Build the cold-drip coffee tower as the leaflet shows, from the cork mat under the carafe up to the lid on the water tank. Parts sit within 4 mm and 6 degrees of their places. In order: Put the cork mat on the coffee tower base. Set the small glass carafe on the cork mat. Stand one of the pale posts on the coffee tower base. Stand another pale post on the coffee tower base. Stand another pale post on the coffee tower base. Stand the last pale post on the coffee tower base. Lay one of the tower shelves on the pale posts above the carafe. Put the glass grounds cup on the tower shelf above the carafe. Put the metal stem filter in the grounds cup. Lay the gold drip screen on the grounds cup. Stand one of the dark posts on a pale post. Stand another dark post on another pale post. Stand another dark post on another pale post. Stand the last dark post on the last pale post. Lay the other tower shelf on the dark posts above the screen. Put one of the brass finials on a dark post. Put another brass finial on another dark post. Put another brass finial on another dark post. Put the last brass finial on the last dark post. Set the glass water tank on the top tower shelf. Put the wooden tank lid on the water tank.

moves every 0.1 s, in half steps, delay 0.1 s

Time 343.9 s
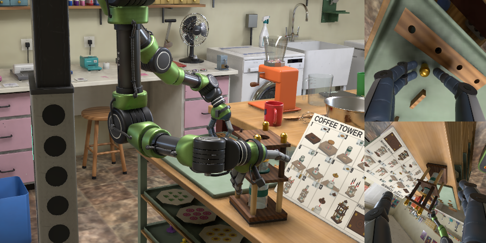C516 R553622570540562567416555499126t500425646i512574647m488574647e466600602 L548671797500600500584500446030t500524646i512477647m488477646e478579751

hold
hold
Lt500496500i500505500m500503501
Lt500495500i500506500m500504501
Lt500495500i500506500m500505500
Lt500495500i500506500m500506500
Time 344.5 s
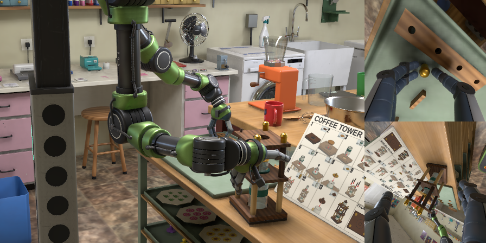C516 R553622570540562567416555499126t500425646i512574647m488574647e466600602 L548671797500600500584500446023t500520646i512481647m488480647e478579751

Lt500495500i500506500m500506500
Lt500495500i500506500m500506500
Lt500499500i500506500m500506500
Lt500496499i500503499m500503499
Lt500491496i500506497m500507497
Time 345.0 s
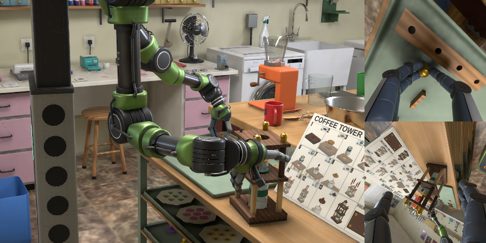C516 R553622570540562567416555499126t500425646i512574647m488574647e466600602 L548671797500600500584500446013t500517646i512487648m488486648e478579751

Lt500485493i500509495m500510495
Li500510495m500511495
Lt500487495i500510496m500512495
hold
hold
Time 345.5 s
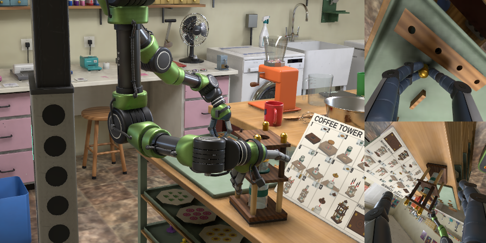C516 R553622570540562567416555499126t500425646i512574647m488574647e466600602 L548671797500600500584500446010t500514644i512488646m488486647e478579751

L498492500
L498486500
L498474500
L498460500
L499442496
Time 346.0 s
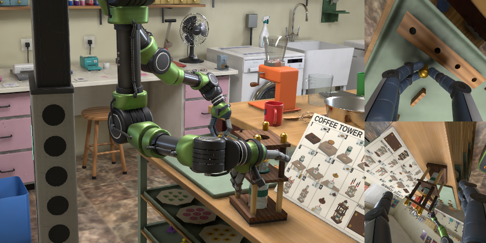C516 R553622570540562567416555499126t500425646i512574647m488574647e466600602 L548669797500600500584500446010t500514644i512488646m488486647e477580750

L502430488
L502432460500504500500
L503442430500508502500
L501448405500510502500
L501448395500512500500
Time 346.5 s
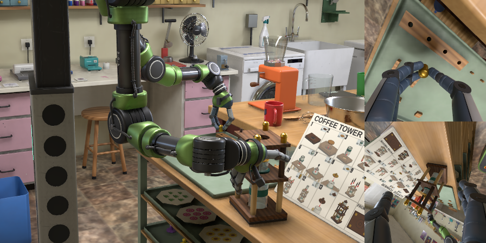C516 R553622570540562567416555499126t500425646i512574647m488574647e466600602 L549656790500600500583500444009t500514644i512488646m488486647e472586743

L500450391500512500500
L500452389498512500500
L502450387498512502500
L504448387498512500500
L502448387498512500500
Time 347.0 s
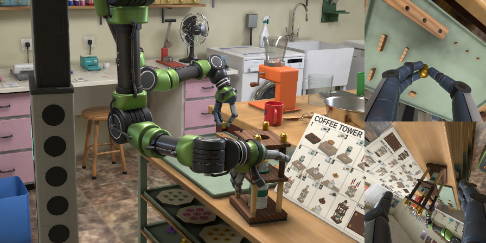C516 R553622570540562567416555499126t500425646i512574647m488574647e466600602 L550645766500600500577500437009t500513644i512488646m488486647e465593729

L498450388498512500500
L494450388500512500500
L492450387500512500500
L490448389500512500500
L486450388498514502500
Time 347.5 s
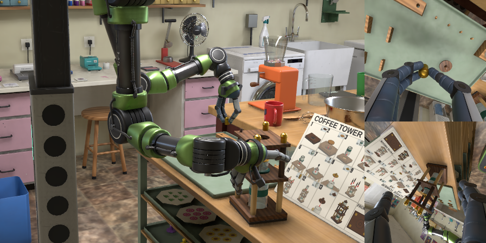C516 R553622570540562567416555499126t500425646i512574647m488574647e466600602 L550635743501600501572500430009t500513644i512488646m488486647e460596720

L489450391498514502500
L491454395498514502500
L490454397498514500500
L488454399498514500500
L486450396498512500500
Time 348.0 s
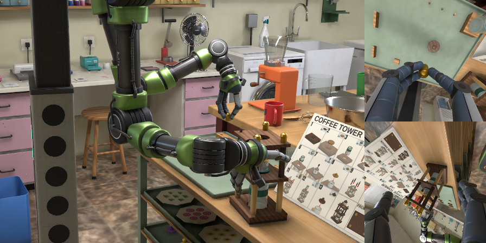C516 R553622570540562567416555499126t500425646i512574647m488574647e466600602 L547623717500600500563500423009t500513644i512488646m488486647e458597714

L487448395498512500500
L490448389498512500500
L492450387500514500500
L494452388500512500500
L492452389498514500500
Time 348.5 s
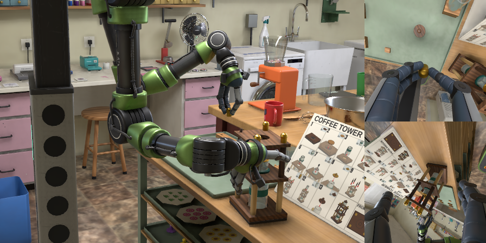C516 R553622570540562567416555499126t500425646i512574647m488574647e466600602 L546613693500600501556500417009t500513644i512488646m488486647e459597709

L491454391498514500500
L492458389498514500500
L496466386498512500500
L501474383500510502500
L509484380500508502500
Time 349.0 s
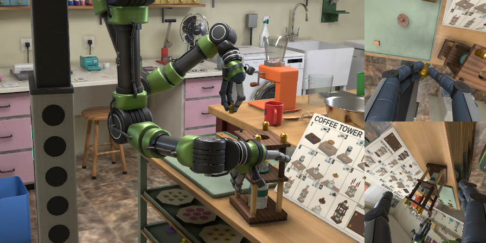C516 R553622569540562567416555499126t500425646i512574647m488574647e466600602 L545604669500600500547500412009t500513644i512488646m488486647e465595702

L515490383498506500500
L514496401498506500500t500489496m500513495
L509502422
L504508448
L502512466
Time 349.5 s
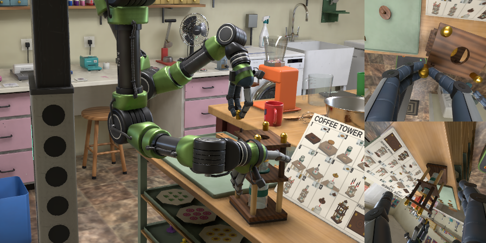C516 R553622569540562567416555499126t500425646i512574647m488574647e466600603 L548603646499600500543501410009t500514645i512489646m488487647e473591693

L501516480
L500516486
L499512492
L499506496
hold
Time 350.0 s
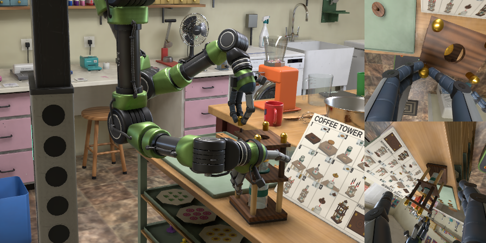C516 R553622569540562567416555499126t500425646i512574647m488574647e466600603 L549606642499600500543500410009t500514645i512489646m488487647e473591691

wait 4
L497498504
hold
hold
L495498503
hold
hold
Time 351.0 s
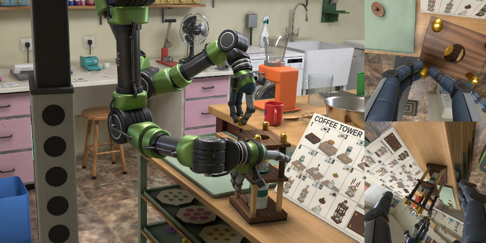C516 R553622569540562567416555499126t500425646i512574647m488574647e466600603 L549606642500600500543500410009t500514645i512489646m488487647e473591691

L500500500
L500502500
L500504500
L498506500
hold
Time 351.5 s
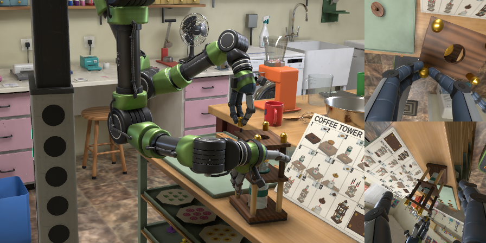C516 R553622569540562567416555499126t500425646i512574647m488574647e466600603 L549607642500600500543500410009t500514645i512489646m488487647e473591691

hold
hold
L498502502
L497504504
L497506504
L500504502
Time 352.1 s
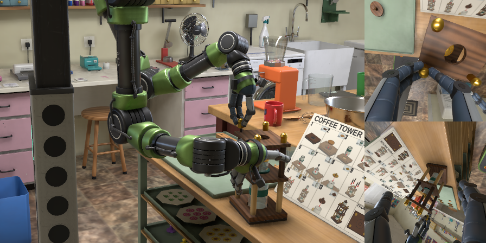C516 R553622569540562567416555499126t500425646i512574647m488574647e466600603 L549608642500600500543500410009t500514645i512489646m488487647e472591691

L500506500
L500506500
L498508502
L498510502
L497510504
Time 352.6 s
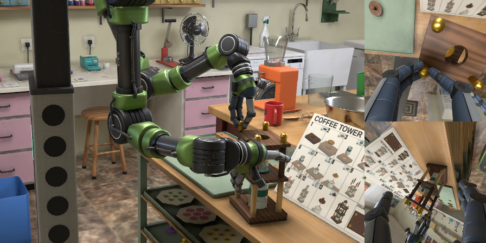C516 R553622569540562567416555499126t500425646i512574647m488574647e466600603 L549610642500600500543500410009t500514645i512489646m488487647e472591691

L497510504
hold
hold
hold
Lt500494498i500505498m500507497
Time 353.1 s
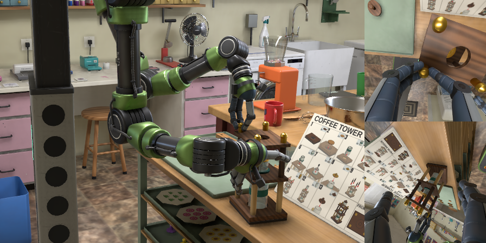C516 R553622569540562567416555499126t500425646i512574647m488574647e466600603 L549612642500600500543500410009t500514645i512489646m488487646e471592692

Lt500499500i500500501m500500501
Lt500501500i500498500m500498500
Lt500502500i500497500m500497500
Lt500504499i500496499m500496499
L496498499t500508500i500490500m500492500
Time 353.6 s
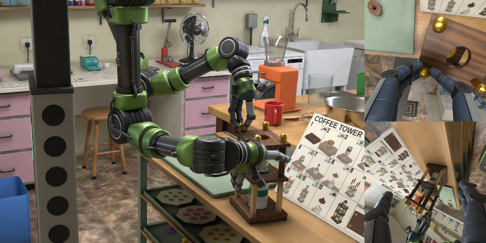C516 R553622569540562567416555499126t500425646i512574647m488574647e466600603 L549612642499600500543500410014t500516645i512486646m488484647e471592692

Lt500516500i500483500m500485500
Lt500522500i500477500m500479500
L498498502t500526500i500474500m500475500
Li500480500m500481500
hold
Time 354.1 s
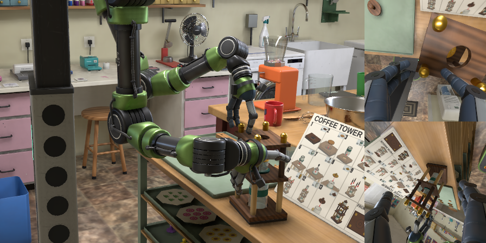C516 R553622569540562567416555499126t500425646i512574647m488574647e466600603 L549612642500600500543500410068t500544645i512459647m488459647e471592692

hold
hold
Lm500499500
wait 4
L498492502
L496482501
L496466499
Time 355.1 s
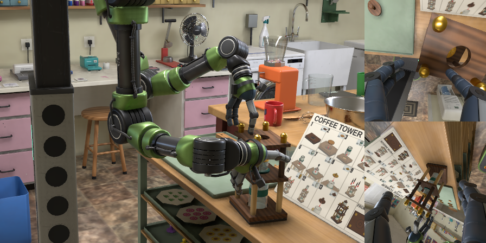C516 R553622569540562567416555499126t500425646i512574647m488574647e466600603 L549611642500600500543500410081t500550645i512451647m488452647e471592692

L497454504
L497452520
L497456546
L500470577
L502484600
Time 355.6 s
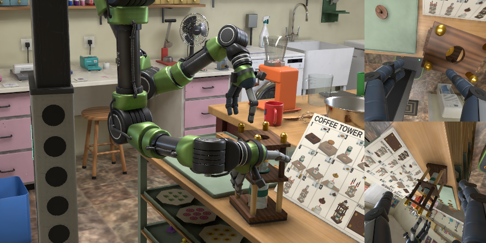C516 R553622569540562567416555499126t500425646i512574647m488574647e466600603 L549602646500600500543500410081t500550645i512451647m488452647e473591692

L506494614
L509500617
L523510609500492500500
L537522599500482500500
L554530590502472500500
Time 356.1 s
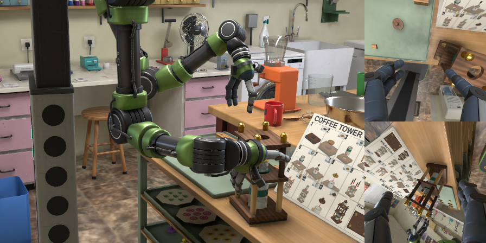C516 R553622570540562567416555499126t500425646i512574647m488574647e466600603 L552602670500600499545499411081t500550645i512451647m488452647e473592700

L565534586502466498500
L571536585502464498500
L571538585500462498500
L573536587500462498500
L573536585500462498500
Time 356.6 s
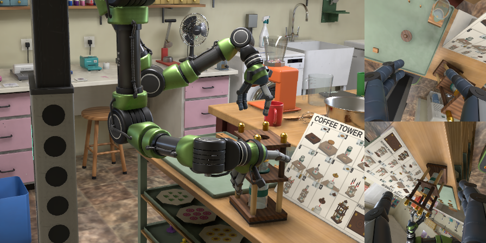C516 R553622569540562567416555499126t500425646i512574647m488574647e466600602 L567610688500600500567500425081t500550645i512451647m488452647e477591706

L575538573500464498500
L578542559500466498500
L583554540502474498500
L587566524502480498500
L587574512500486498500
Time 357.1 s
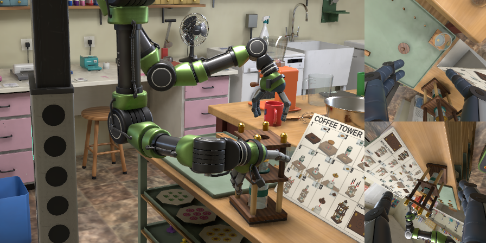C516 R553622570540562567416555499126t500425646i512574647m488574647e466600602 L584620702499600500583500444081t500550645i512451647m488452647e485586710

L580574507500488498500
L564566502500492498500
L547558499500494498500
L529554499
L514550500
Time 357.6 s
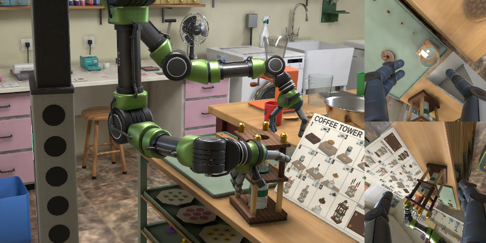C516 R553622569540562567416555499126t500425646i512574647m488574647e466600603 L600636703499600500587501450081t500550645i512451647m488452647e498577710

L504542501
L502530500
L500516500
L498506500500500498500
hold
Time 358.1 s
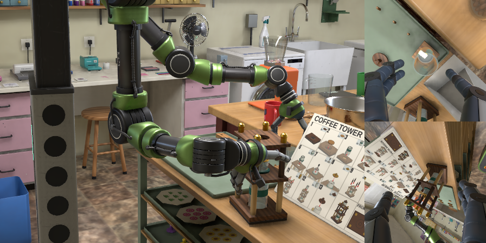C516 R553622569540562567416555499126t500425646i512574647m488574647e466600603 L601643703499600500587500451081t500550645i512451647m488452647e501574710

hold
L498498502
hold
L500506502
L499514504
L501524504
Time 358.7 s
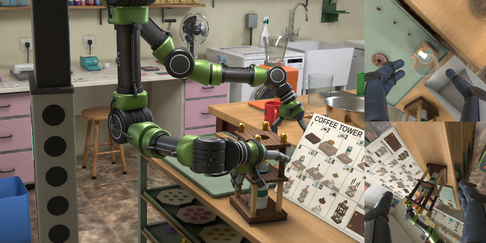C516 R553622569540562567416555499126t500425646i512574647m488574647e466600603 L601644703500600500587500450081t500550645i512451647m488452647e501574710

L501530504
L499532504
L497530504
L497526504
L496524501
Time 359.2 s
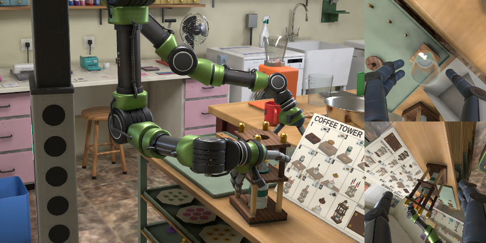C516 R553622569540562567416555499126t500425646i512574647m488574647e466600603 L602651704500600500587500450081t500550645i512451647m488452647e503572711

L498516502
hold
hold
hold
L494498497
hold
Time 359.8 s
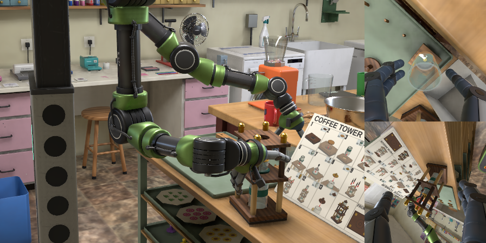C516 R553622569540562567416555499126t500425646i512574647m488574647e466600603 L602654704500600500587500450081t500550645i512451647m488452647e505570711

L494498497
hold
L496498499
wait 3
Lt500495500i500504500m500504500
Lt500487500i500512500m500511500
Lt500487500i500512500m500511500
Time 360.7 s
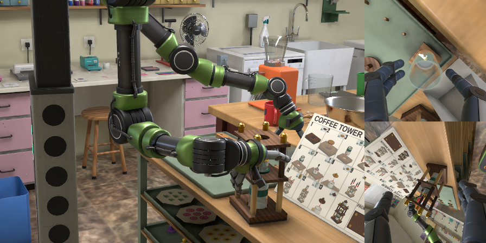C516 R553622569540562567416555499126t500425646i512574647m488574647e466600603 L602654703500600500587500450080t500549645i512452647m488452647e504571710

Lt500488500i500512500m500512500
Lt500488500i500512500m500512500
Lt500501500i500512500m500512500
Lt500497499i500502499m500502499
Lt500490498i500504499m500505499
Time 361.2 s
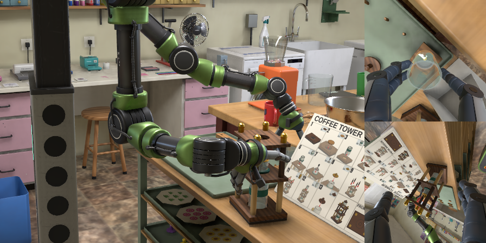C516 R553622569540562567416555499126t500425646i512574647m488574647e466600603 L602654703500600500587500450053t500536646i512466647m488466647e504571710

Lt500481496i500506498m500507498
Li500510498m500510498
Lt500483497i500512498m500513498
Lt500485497i500513498m500514497
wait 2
L498492502
L498488502
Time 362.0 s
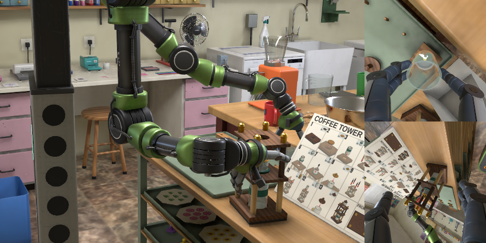C516 R553622569540562567416555499126t500425646i512574647m488574647e466600603 L602654703500600500587500450051t500534645i512466647m488465647e504571710

L498484500
L496484499
L494482499
L494478499
L496474501
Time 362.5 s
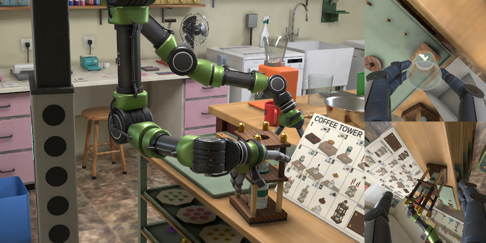C516 R553622569540562567416555499126t500425646i512574647m488574647e466600603 L601651703500600500587500450051t500534645i512466647m488465647e503572710

L498468502
L498464502
L498462502
L498466500
L498472500
